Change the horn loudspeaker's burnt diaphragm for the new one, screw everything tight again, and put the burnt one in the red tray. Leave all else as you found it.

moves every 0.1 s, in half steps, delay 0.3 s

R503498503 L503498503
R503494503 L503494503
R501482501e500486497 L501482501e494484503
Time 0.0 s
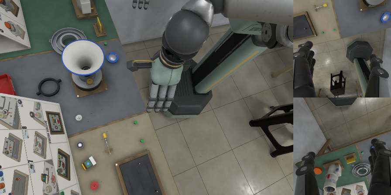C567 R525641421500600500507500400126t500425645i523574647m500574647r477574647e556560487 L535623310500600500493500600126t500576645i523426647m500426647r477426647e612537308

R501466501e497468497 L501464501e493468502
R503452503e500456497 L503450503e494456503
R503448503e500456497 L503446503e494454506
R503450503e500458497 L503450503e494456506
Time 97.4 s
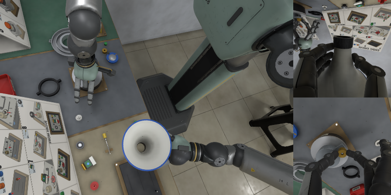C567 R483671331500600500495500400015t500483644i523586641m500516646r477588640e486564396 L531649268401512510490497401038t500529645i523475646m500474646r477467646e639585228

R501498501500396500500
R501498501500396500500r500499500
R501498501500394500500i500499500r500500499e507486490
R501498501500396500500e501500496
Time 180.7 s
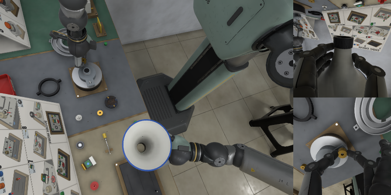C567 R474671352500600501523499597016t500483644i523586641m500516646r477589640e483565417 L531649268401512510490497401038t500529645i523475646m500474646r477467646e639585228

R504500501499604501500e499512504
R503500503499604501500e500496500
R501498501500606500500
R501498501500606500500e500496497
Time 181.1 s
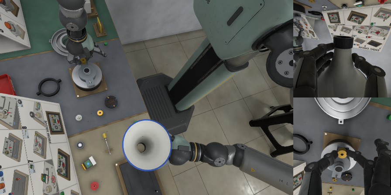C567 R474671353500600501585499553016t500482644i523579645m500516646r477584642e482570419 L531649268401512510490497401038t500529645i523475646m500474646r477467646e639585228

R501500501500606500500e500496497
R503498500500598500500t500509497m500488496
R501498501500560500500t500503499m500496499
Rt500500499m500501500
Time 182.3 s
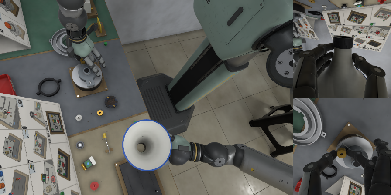C567 R475671352501600500593499464021t500480645i523579645m500518646r477582644e482569419 L531649268401512510490497401038t500529645i523475646m500474646r477467646e639585228

R500498503500396500500t500499500i500515491r500512492e504474490
R499500504499394501500t500499500i500511492r500511492
R502498504500396500500i500509493r500510492
R503498503500396500500i500507494e507472484
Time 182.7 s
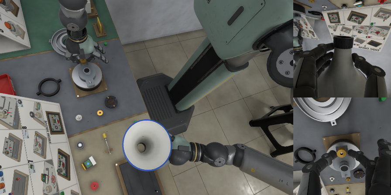C567 R475671352500600501592499540026t500477645i523588640m500521646r477589640e483564417 L532649268401512510490497401038t500529645i523475646m500474646r477467646e639585228

R501498501500394500500
R502498504500396500500r500502498
R500498503499394499500i500503497e501494496
R500500503499396499500e499502501
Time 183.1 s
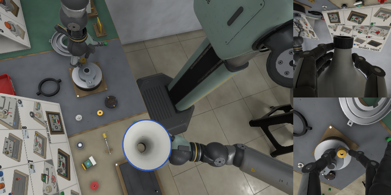C567 R475671353500600501536500593028t500476645i523601631m500522646r477600631e484558414 L531649268401512510490497401038t500529645i523475646m500474646r477467646e639585228

R500500503500396500500e499504501
R503500503500394500500t500501500i500503497m500499500
R504498501500396500500t500504500m500496500
R503496500500402500500
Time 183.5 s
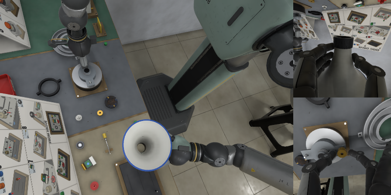C567 R474671353500600500460500592028t500477645i523600632m500522646r477602629e484556413 L532649268401512510490497401038t500529645i523475646m500474646r477467646e639585228

R501498501500438500500t500504500m500496500
Rt500504500m500496500
Rt500504500m500501500
Rt500504500m500501500
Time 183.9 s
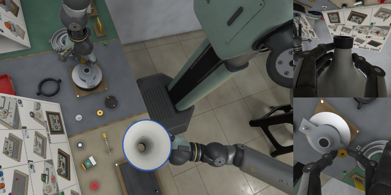C567 R475671352500600500408500538023t500479645i523599632m500520646r477602629e486553411 L532649268401512510490497401038t500529645i523475646m500474646r477467646e639585228

R502498504499506501500t500501500i500503497m500496499
R500498503499542501500t500505498i500501499m500489497r500497503
R500500503500584500500t500509496i500498502m500483494r500494505
R500500503500602500500t500510496i500495504r500494505
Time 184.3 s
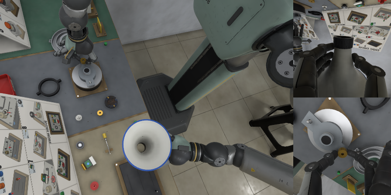C567 R475671352500600500405500530019t500482645i523599632m500519647r477602629e486552411 L531649268401512510490497401038t500529645i523475646m500474646r477467646e639585228

R503498503500604500500t500510496i500494505m500484494r500494505
R503498503500606500500i500494504r500494505
R500500503500604500500i500495503r500493505
R502498504500604500500i500497502r500493505e496520507
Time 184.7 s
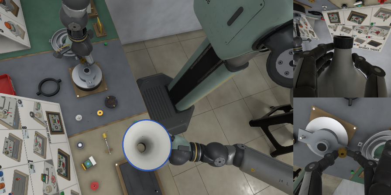C567 R475671352500600500431500572015t500483644i523596635m500516646r477598633e484556413 L531649268401512510490497401038t500529645i523475646m500474646r477467646e639585228

R503498503500604500500r500493504
R501500501500606500500r500494504
R501498501499606501500
R503500503499606501500t500511496r500495502
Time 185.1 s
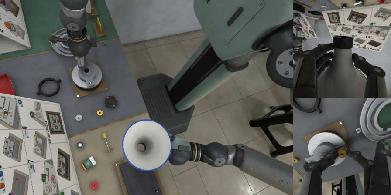C567 R475671352500600500502500600015t500483645i523586642m500516646r477591639e483562416 L532649268401512510490497401038t500529645i523475646m500474646r477467646e639585228

R503500503500604500500r500498501
R503500503500606500500e499520501
R503500503500606500500r500497501e500504497
R503498503500604500500t500510496r500497501e500498497
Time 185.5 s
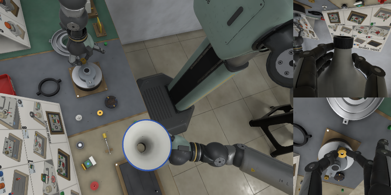C567 R475671352500600500573500569015t500483645i523586642m500516646r477584643e482567419 L531649268401512510490497401038t500529645i523475646m500474646r477467646e639585228

R503500503500604500500
R503500503500604500500r500497501e500504497
R503498503499598499500t500509497i500502499m500489496r500498501e500496500
R503498503500560500500t500503499i500501500m500496499r500499500
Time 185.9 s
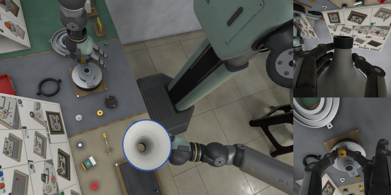C567 R474671352500600500600500497015t500483645i523586642m500515646r477581644e482569419 L531649268401512510490497401038t500529645i523475646m500474646r477467646e639585228

Rt500499500m500501500r500502499
Ri500499500
R503500503500492500500t500499500m500501500
R501500501500456500500m500501500
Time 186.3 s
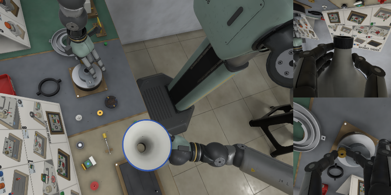C567 R474671352500600500578500437016t500482645i523587641m500516646r477579645e482570419 L531649268401512510490497401038t500529645i523475646m500474646r477467646e639585228

R500498503499416499500t500497500i500504497m500503500r500502499
R500498503499398499500t500495500m500504500e503476491
R500500503500394500500r500501500
R501498501499396501500i500506496r500507496
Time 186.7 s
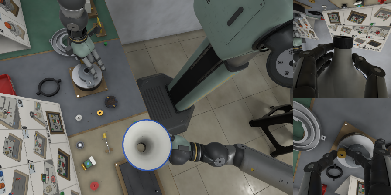C567 R475671353500600501585500448019t500480645i523582644m500517646r477580644e482569419 L532649268401512510490497401038t500529645i523475646m500474646r477467646e639585228

R501498501499394501500t500499500i500511493m500502500r500512493
R501498501500396500500i500517488r500513491e505470483
R502498504500396500500i500514490r500512492
R500498503500396500500i500508494r500509493
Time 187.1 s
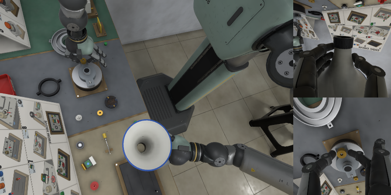C567 R475671353500600500598500522027t500476645i523582644m500521646r477583643e483564417 L532649268401512510490497401038t500529645i523475646m500474646r477467646e639585228

R503498503500396500500r500507495
R501498501500396500500i500504497
R500498503500394500500i500504497e503492491
R500498503500396500500i500504496e500502497
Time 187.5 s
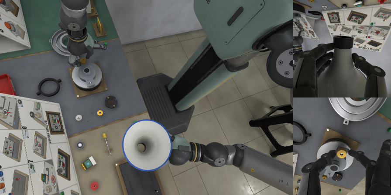C567 R475671353500600501554500584029t500476645i523595636m500522646r477599633e484559414 L532649268401512510490497401038t500529645i523475646m500474646r477467646e639585228

R500500503499396499500i500504496e499504501
R501500501499396499500
R504498501500396500500t500501500i500505496m500499500e500502497
R504498501500394500500t500505500m500496500
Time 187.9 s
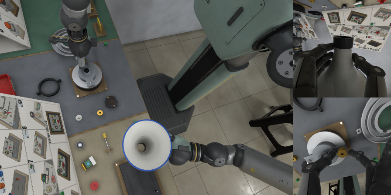C567 R475671353500600501479499598028t500476645i523598633m500522646r477602629e484556413 L532649268401512510490497401038t500529645i523475646m500474646r477467646e639585228

R503500503500404500500
R500498503499438501500t500505500m500496500
Rt500505500m500501500
R500498503500496500500t500505500m500501500
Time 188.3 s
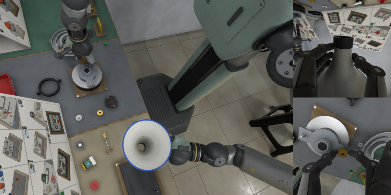C567 R475671352500600500416500554026t500478645i523600632m500521646r477602629e485556413 L532649268401512510490497401038t500529645i523475646m500474646r477467646e639585228

Rt500502499m500496499
Rt500505498i500499501m500488497r500498502
R500498503500508500500t500509496i500495504m500482494r500494505
R500498503500544500500t500511495i500492506m500483493r500494505
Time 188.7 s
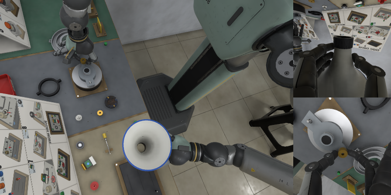C567 R475671352500600500404500529020t500483645i523601630m500520647r477602629e485554412 L532649268401512510490497401038t500529645i523475646m500474646r477467646e639585228

R503498503500584500500t500512495i500493505m500483493r500494505
R502498504499602501500i500493505r500494505
R500496503499604501500i500493504r500494505
R500498503500606500500i500493504r500494504
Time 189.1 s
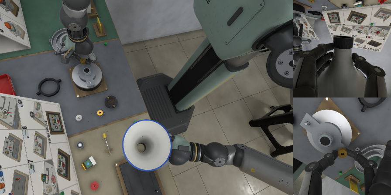C567 R475671353500600501409500542017t500483645i523597634m500517646r477598633e485555412 L531649268401512510490497401038t500529645i523475646m500474646r477467646e639585228

R500498503500604500500i500493504m500484494
R502498504500604500500i500493504
R502498504500606500500i500493504e496522510
R502498504500604500500t500511496i500493503r500503498
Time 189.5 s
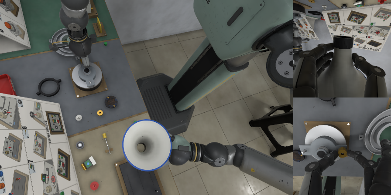C567 R475671352500600500465500594016t500483644i523588640m500517646r477590639e483561416 L532649268401512510490497401038t500529645i523475646m500474646r477467646e639585228

R503498503500604500500
R503498503500606500500
R503498503500606500500e499520501
R503498503500606500500e500504497
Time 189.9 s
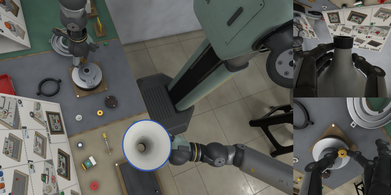C567 R475671352500600500540500591016t500483645i523580644m500516646r477585643e482566418 L531649268401512510490497401038t500529645i523475646m500474646r477467646e639585228

R503498503500604500500e500498497
R503498503500606500500t500513495
R503498503500606500500e500500497
R503498503500606500500e500496497
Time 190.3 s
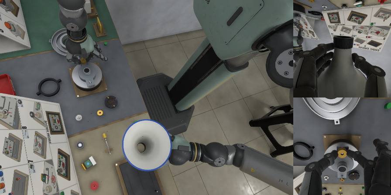C567 R474671352500600500593500536016t500483645i523577645m500516646r477585642e482570419 L531649268401512510490497401038t500529645i523475646m500474646r477467646e639585228

R504498501500598500500t500510497m500488496r500502498
R503498503500560500500t500503499m500496499r500501499
Rt500499500m500501500r500501500
hold
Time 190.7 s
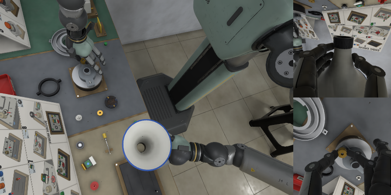C567 R474671352500600500591500459016t500483645i523577645m500516646r477586642e482570419 L531649268401512510490497401038t500529645i523475646m500474646r477467646e639585228

R503498503499492499500t500499500
R501498501499456499500t500499500m500501500
R501498501500416500500t500496500i500503499m500503500r500502499e501478490
R501498501499398501500t500495500m500504500
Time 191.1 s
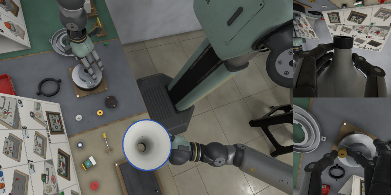C567 R474671353500600501577500436019t500481645i523577645m500518646r477584643e482571420 L532649268401512510490497401038t500529645i523475646m500474646r477467646e639585228

R501498501499394501500m500503500r500502499
R501500501500396500500i500511494r500507495
R500498503500396500500t500499500i500515491r500510493e504474484
R500498503500394500500i500516490r500507495
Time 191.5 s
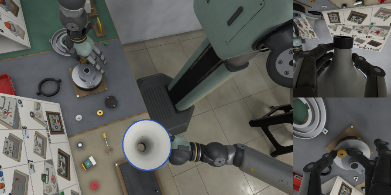C567 R475671352500600500598500482025t500478645i523579644m500520646r477587641e482568419 L531649268401512510490497401038t500529645i523475646m500474646r477467646e639585228

R501498501500396500500i500513491r500510492
R503500503500394500500i500509493
R502498504500396500500r500506494e505474489
R501498501499394499500
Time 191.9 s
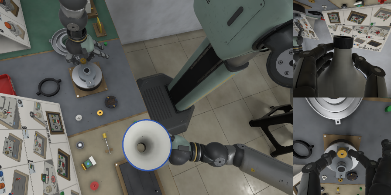C567 R474671352500600500582500557028t500476645i523593637m500522646r477594637e483563416 L531649268401512510490497401038t500529645i523475646m500474646r477467646e639585228

R510498498499394499500r500503497
R504498501500396500500r500502498e503492491
R501498501500394500500
R501500501499396499500e500502497
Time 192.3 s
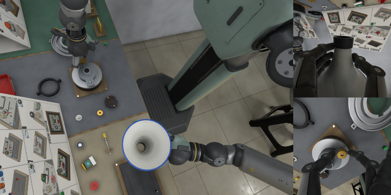C567 R474671352500600500517500598029t500476645i523602630m500522646r477599632e484558414 L531649268401512510490497401038t500529645i523475646m500474646r477467646e639585228

R501500501500396500500t500501500i500501499m500499500r500504496
R500500503500394500500t500505500m500495500
R502498504500400500500t500505500
R503498503500440500500t500505500m500495500r500505496
